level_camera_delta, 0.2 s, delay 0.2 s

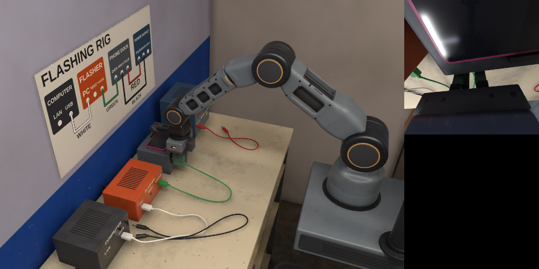R -68 821 1040, 0 100 0, 35 0 94, 14. Base. Camera 871, 0 57 82, 100 0 0

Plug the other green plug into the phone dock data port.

R501499500500500500512 B500500500
